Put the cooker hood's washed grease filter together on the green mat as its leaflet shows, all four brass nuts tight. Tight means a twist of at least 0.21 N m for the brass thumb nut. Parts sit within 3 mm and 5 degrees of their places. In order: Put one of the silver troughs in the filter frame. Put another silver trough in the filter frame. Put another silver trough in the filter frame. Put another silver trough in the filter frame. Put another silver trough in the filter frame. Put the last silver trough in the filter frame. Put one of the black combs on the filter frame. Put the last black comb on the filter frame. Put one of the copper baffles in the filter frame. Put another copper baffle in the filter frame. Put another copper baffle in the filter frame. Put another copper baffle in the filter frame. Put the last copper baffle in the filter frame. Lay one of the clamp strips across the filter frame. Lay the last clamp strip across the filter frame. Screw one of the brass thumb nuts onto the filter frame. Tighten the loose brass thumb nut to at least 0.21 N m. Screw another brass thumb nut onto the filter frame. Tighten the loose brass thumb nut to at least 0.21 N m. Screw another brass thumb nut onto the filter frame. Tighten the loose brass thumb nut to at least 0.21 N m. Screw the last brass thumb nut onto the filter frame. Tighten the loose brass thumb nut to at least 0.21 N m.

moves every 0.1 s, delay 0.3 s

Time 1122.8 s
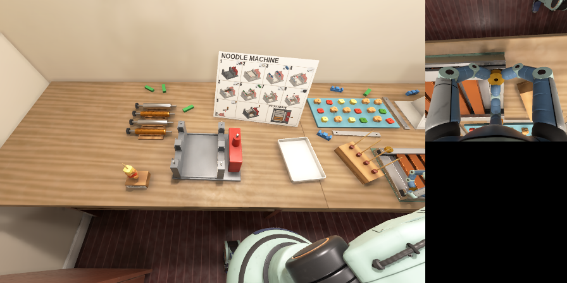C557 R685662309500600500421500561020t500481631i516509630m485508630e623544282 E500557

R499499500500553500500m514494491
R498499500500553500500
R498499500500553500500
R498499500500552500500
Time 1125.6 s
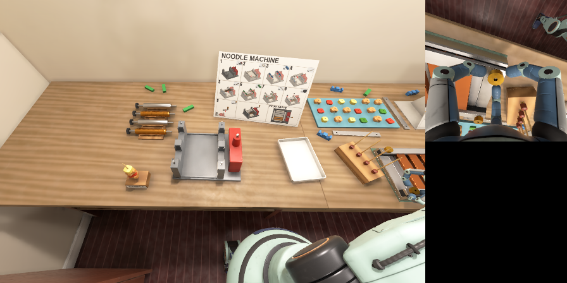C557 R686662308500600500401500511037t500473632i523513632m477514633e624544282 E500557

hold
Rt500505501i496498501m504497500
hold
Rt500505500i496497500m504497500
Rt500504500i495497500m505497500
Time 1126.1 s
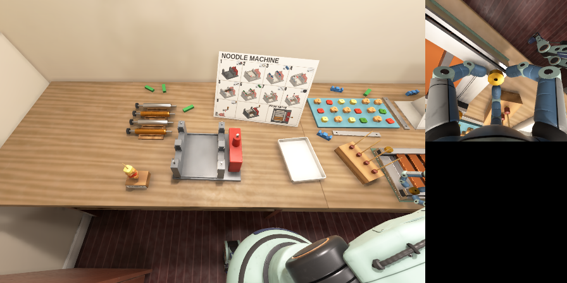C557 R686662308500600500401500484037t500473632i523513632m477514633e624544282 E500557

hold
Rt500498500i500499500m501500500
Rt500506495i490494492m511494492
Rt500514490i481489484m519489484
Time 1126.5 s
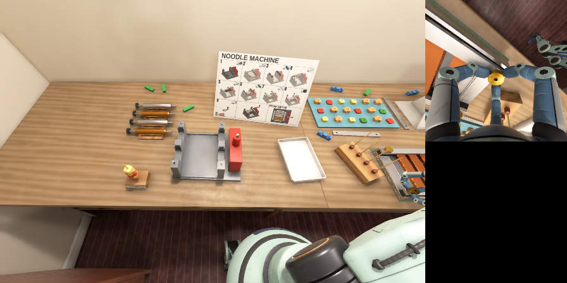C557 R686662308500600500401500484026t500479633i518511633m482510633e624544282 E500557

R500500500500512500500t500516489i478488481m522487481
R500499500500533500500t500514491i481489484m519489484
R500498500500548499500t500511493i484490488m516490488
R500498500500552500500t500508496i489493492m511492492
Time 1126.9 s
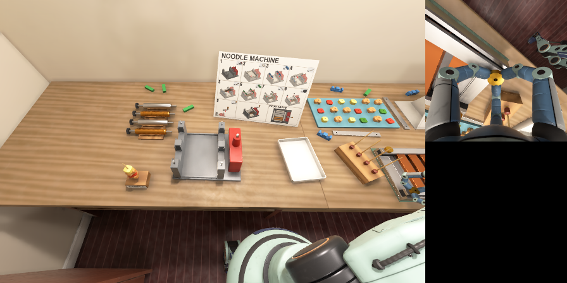C557 R685662308500600500401500487020t500481631i515509631m485509631e624544282 E500557

R500499500500554500500t500509495i488492491m512492491
R500499500500555500500t500510494i487492491m513491490
R500499500500553500500i488492491
R500499499500554500500t500509495i489492492m512492491
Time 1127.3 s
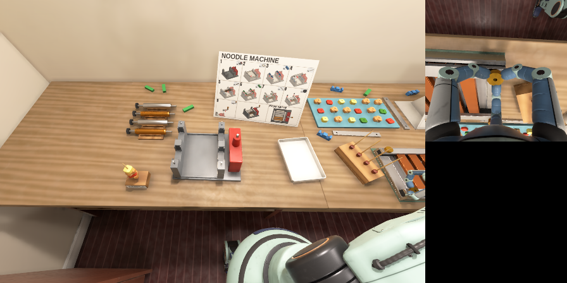C557 R685662308500600500410500544020t500480631i515509631m485509631e624544281 E500557

R500499499500554500500t500508495i489493492m511492492
R499499499500552500500
R499499499500553500500i490493493m511493492
R499499499500554500500m511493492
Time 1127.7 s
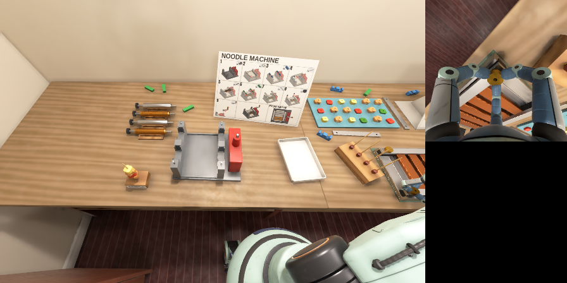C557 R686662309500600500471500596020t500480631i515509631m485509631e623544282 E500557

R499499499500554500500
R498499499500553500500
R498499500500541500500t500507495m510492492
R498499500500521500500t500507496i491493493
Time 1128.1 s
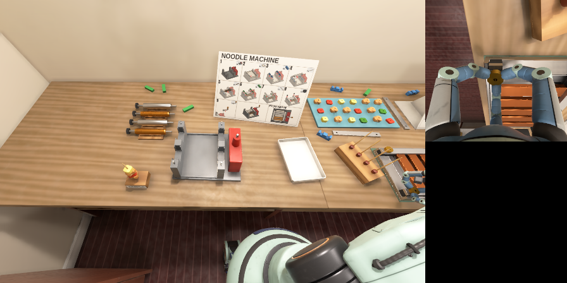C557 R686662309500600500557500582021t500480631i515509631m485509632e623544282 E500557

hold
hold
R498499500500496500500t500506497i493495495m508494494
R498499500500489500500t500502499i497498498m503498498
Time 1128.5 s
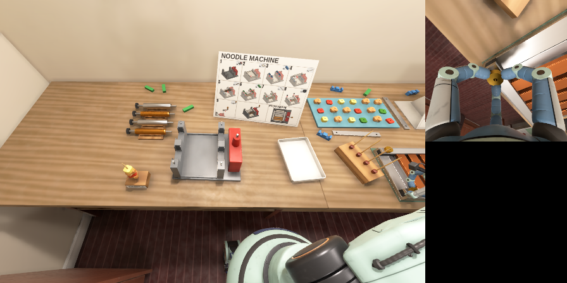C557 R686662309500600500588500547021t500480631i515509631m484509632e624544282 E500557

R498499500500472500500t500499500i501500500m499501500
R498499500500456500500t500497500i503501500m498502500
R499499500500448500500t500495500i505501500m497502500
R499500500500447500500t500494500i507502500m495503500
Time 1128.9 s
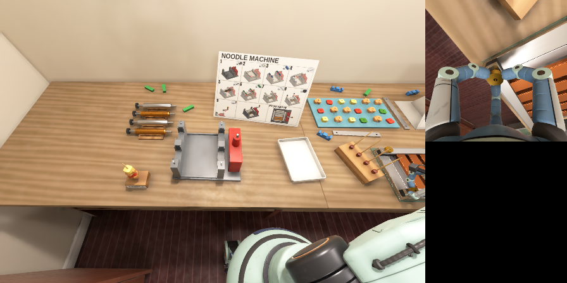C557 R686662308500600500582500557022t500480632i515510632m483509632e624544282 E500557

R500500500500448500500t500496500
R500500500500448500500
R500500500500449500500t500500501
R500500500500448500500
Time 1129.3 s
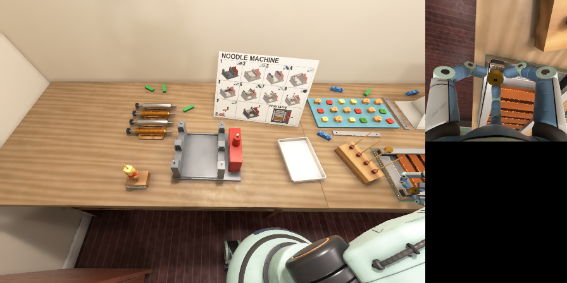C557 R685662308500600500520500598034t500474632i521512632m479512632e624544282 E500557

R500500500500448500500
R500500500500449500500
R500500500499448500500
R500500500499448500500
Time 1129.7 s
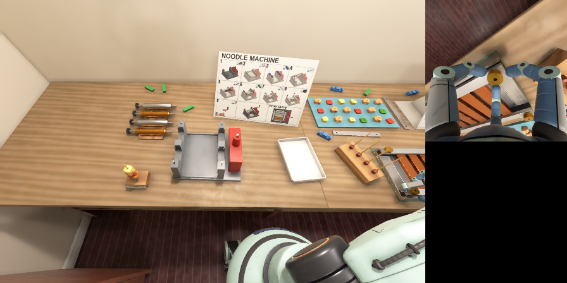C557 R685662309500600500445500584037t500473633i523513632m477513632e624544282 E500557

R500500500500447500500
R500500500500451500500
R500500500500470500500
hold
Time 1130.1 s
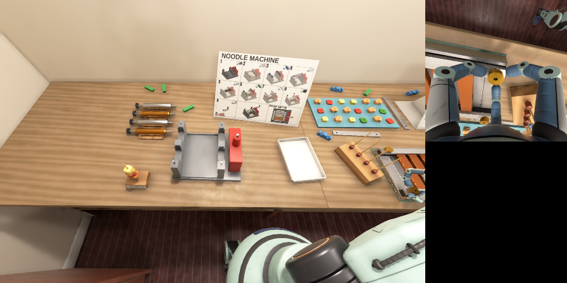C557 R685662308500600500402500521037t500473633i523513632m477513632e624544282 E500557

hold
R500500500500500500500
hold
Rt500506500i496498500m504498500
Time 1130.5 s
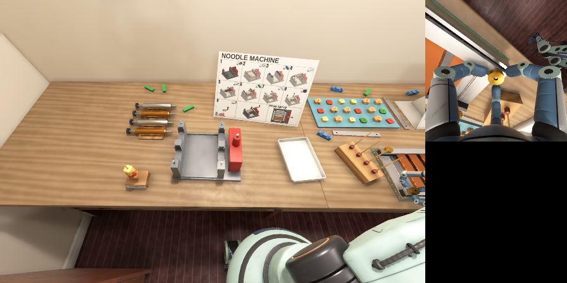C557 R685662309500600500401500484037t500473633i523513632m477513632e624544282 E500557

R500500499
Rm504498500
Rt500503500i496498500m504497500
Rt500498499i496498500m504498500
Rt500500499i498499499m502499499
Rt500507495i490494493m510494493
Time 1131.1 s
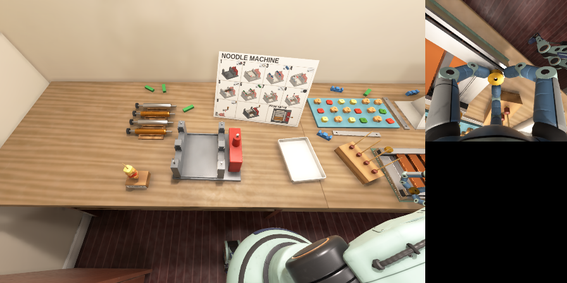C557 R686662308500600500401500484028t500479633i519511632m481511632e624544282 E500557

Rt500512493i485492489m515492488
R501500500500504500500t500512493i485492489m515492488
R501499500500522500500t500512493i484491488m516491488
R500499500500542500500t500511494i485491489m515491489
R500499500500552500500m515490488
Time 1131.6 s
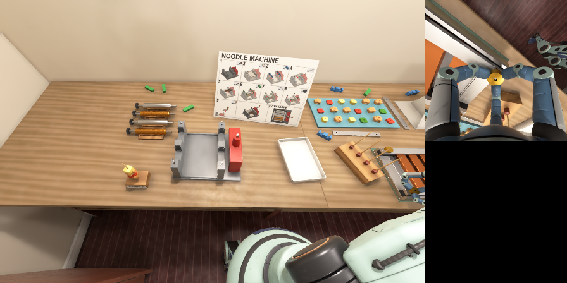C557 R685662308500600500401500484022t500480631i516509631m484509631e624544282 E500557

R500499500500553500500t500511492i483491487m516490487
R500499500500552500500t500512492i482491486m517489486
R500499500500553500500
R500499500500554500500i483491487m516490487
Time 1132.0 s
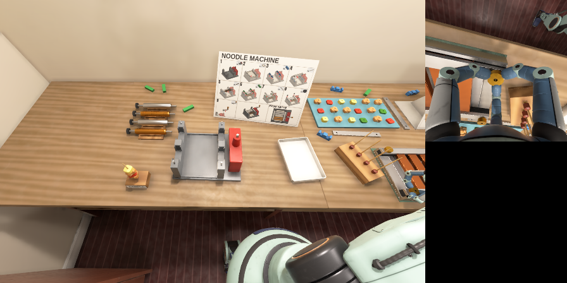C557 R685662308500600500407500536021t500481631i516509631m485510631e624544282 E500557

R500499500500554499500t500511493i483491488
R500499499500552499500i484492488m515490488
R500499499500553500500t500510494i484492489
R500499499500553500500i485492489m514490489
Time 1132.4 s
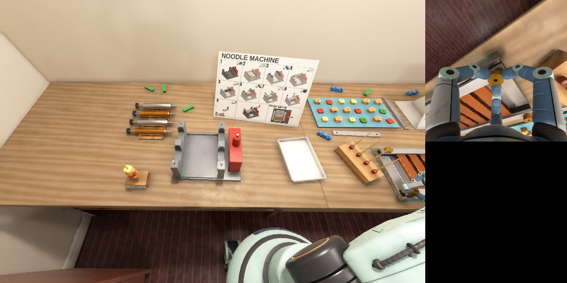C557 R685662308500600500461500592021t500481631i516509631m485510631e624544282 E500557

R500499499500554500500
R500499499500554500500
R499499499500549500500
R499499499500531500500
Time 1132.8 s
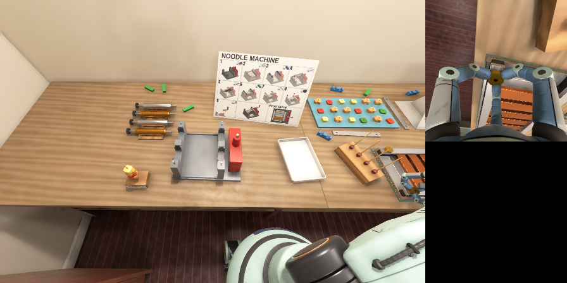C557 R686662308500600500529500596021t500481631i516509631m485510631e624544282 E500557

R499499499501512500500t500509494i486493490m513491490
hold
hold
R499499499500495500500t500507496i489494493m510493493
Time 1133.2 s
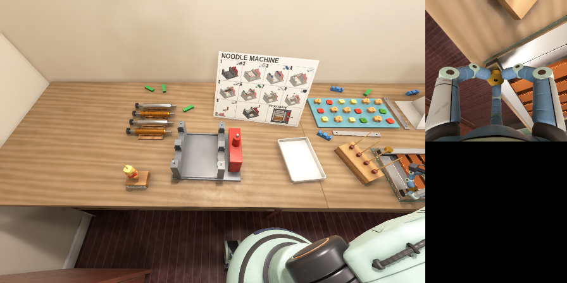C557 R686662308500600499587500549021t500481631i516509631m485510631e624544282 E500557

R499499499500489500500t500502499i496498498m504497498
R499499500500473500500t500499500i501500500m500501500
R499499499500456500500t500497500i503501500m498502500
R500500499500449500500t500495500i504502500m497502500
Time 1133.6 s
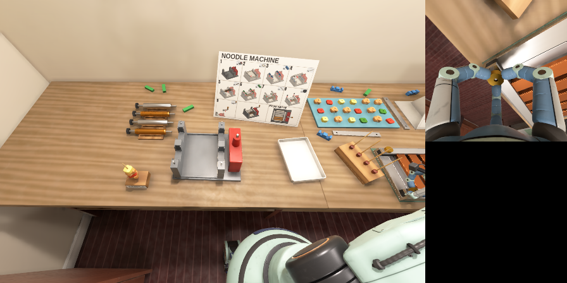C557 R686662308500600500587500549021t500481631i516510631m485510631e624544281 E500557

R500500500500449500500t500494501i505503500m495503500
R500500501500449500500i504502501m494503501
R500500501500448500500m496501501
R500500500500448500500
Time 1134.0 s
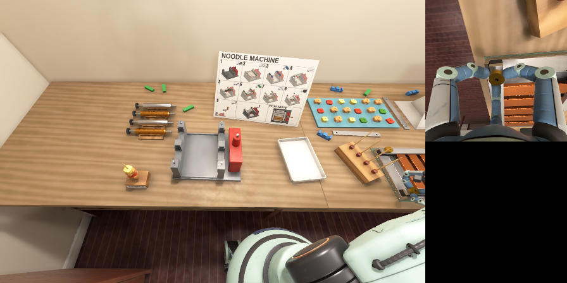C557 R686662308500600500547500588028t500478631i519511631m482511632e624544282 E500557

R500500500500449500500
R500500500500449500500
R500500500500448500500
R500500500500448500500
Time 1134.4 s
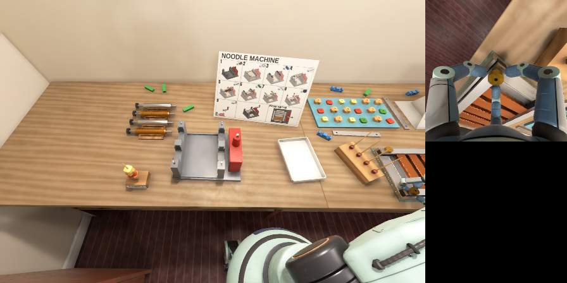C557 R686662308500600500472500596037t500473632i522513632m477513633e624544282 E500557

R500500500500448500500
R500500500500449500500
R500500500500452500500
R500500500500470500500
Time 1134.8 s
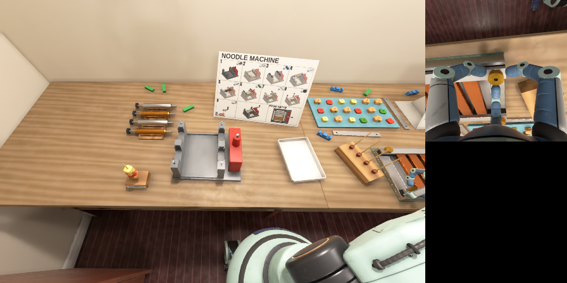C557 R686662308500600500412500548037t500473632i522513632m477513633e624544282 E500557

hold
hold
hold
R500500500500500500500t500506500i496498500m505498500
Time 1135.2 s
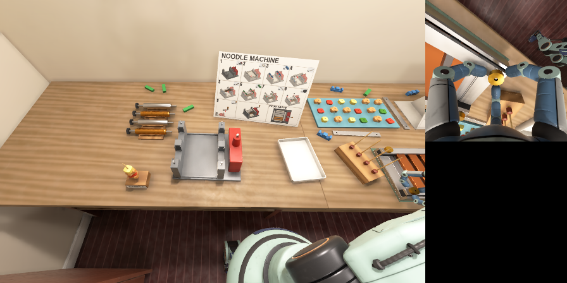C557 R686662308500600500401500486037t500473632i522513632m477513633e624544282 E500557

hold
Rt500505500i496498500m505498500
Rt500503500i496498500m504497500
Rt500500499i498499499m502498498
Rt500507495i489494493m511494492
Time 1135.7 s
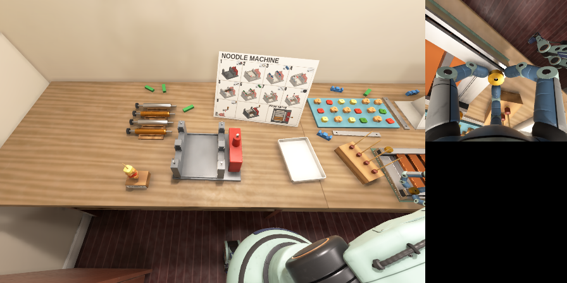C557 R686662308500600500401500485030t500478632i520512632m480512633e624544282 E500557

Rt500515489i480488483m520489483
Rt500519487i476486478m524486478
R500499500500512500500t500517488i478487480m523487480
R499498500500533500500t500515490i479488482m521488482
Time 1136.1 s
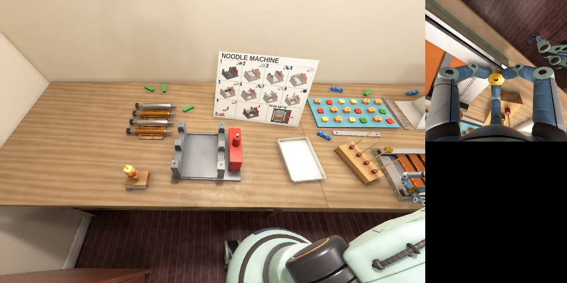C557 R686662308500600500401500485022t500480631i516509631m484509631e624544282 E500557

R499498500500548500500t500514491i480490484m520488484
R500498500500553500500t500513492i481492486m518489486
R500498500500553500500t500512493i482493487m516489487
R500498500500553500500t500510493i483493488m515490488
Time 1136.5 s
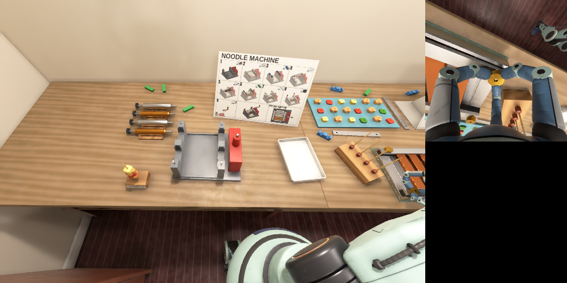C557 R685662308500600500402500517020t500482630i516507630m485509630e624544282 E500557

R500498500500553500500t500510494i484494489m514490489
R500498500500552500500t500509494i485494490m513491490
R500498500500554500500
R500498500500553500500i486495490
